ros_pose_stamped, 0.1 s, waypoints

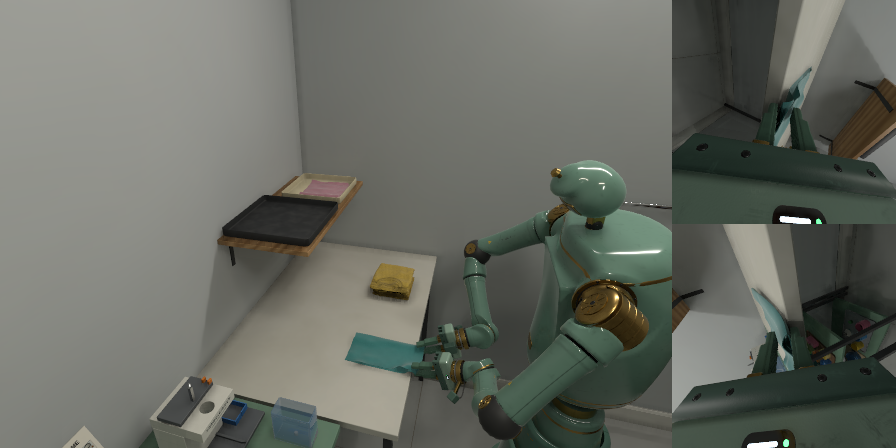R 465 -47 15, 93 17 -34, -34 0 -94, 19. L 465 55 13, 93 -17 -34, 34 0 94, 20. Base. Camera 380 1068 1010, 28 -86 -43, -95 -30 -3
right_pose: {position: {x: 0.4649, y: -0.0466, z: 0.0153}, orientation: {x: -0.612, y: 0.542, z: -0.353, w: 0.455}}
right_gripper: {position: 0.0194}
left_pose: {position: {x: 0.4654, y: 0.0548, z: 0.0133}, orientation: {x: 0.613, y: 0.541, z: 0.354, w: 0.454}}
left_gripper: {position: 0.0196}
base: {forward: 0.0000, left: 0.0000, turn_left: 0.000}

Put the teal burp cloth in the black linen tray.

right_pose: {position: {x: 0.4638, y: -0.0467, z: 0.0148}, orientation: {x: -0.612, y: 0.542, z: -0.354, w: 0.454}}
left_pose: {position: {x: 0.4649, y: 0.0544, z: 0.0137}, orientation: {x: 0.612, y: 0.541, z: 0.356, w: 0.454}}
base: {forward: -0.0007, left: 0.0000, turn_left: 0.000}
